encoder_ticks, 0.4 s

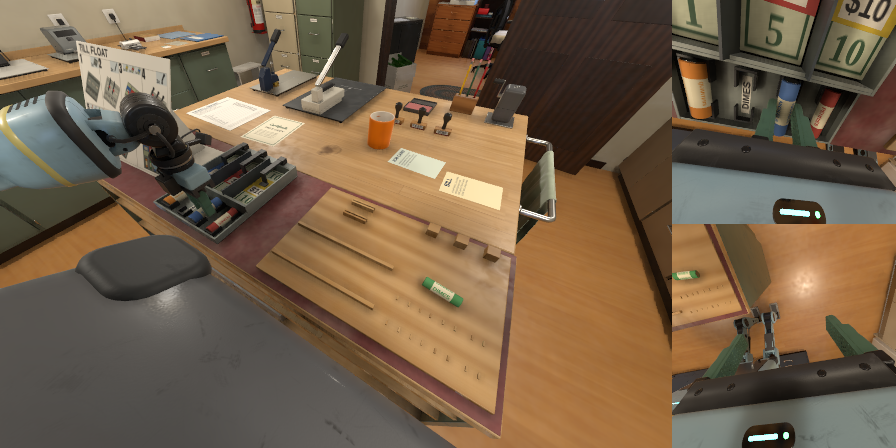R joints 25 127 37 126 137 -90 49, 322 -288 257, 0 0 -100, 0 -100 0, 110. L joints 125 98 -96 119 -90 91 21, 350 506 26, 1 0 -100, 1 -100 0, 21. Torso joints 383. Base. Head 32 49. Camera 190 41 402, 56 35 -75, 52 -85 0
2334,3491,2464,3480,3608,1028,2609,110,3473,3166,960,3398,1020,3081,2284,21,383,0,0,2048,2407,2602

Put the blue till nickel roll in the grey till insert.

2334,3490,2464,3480,3608,1028,2609,110,3471,3166,958,3398,1018,3077,2284,0,383,0,0,2048,2406,2602
